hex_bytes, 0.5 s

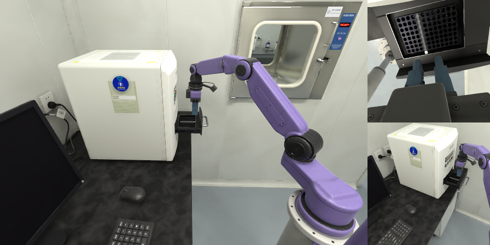R 58 428 828, 0 100 0, 5 0 100, 22. Camera 660, 0 51 86, 100 0 0

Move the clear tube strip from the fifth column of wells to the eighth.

9A17BB9C68057FD7C3C52
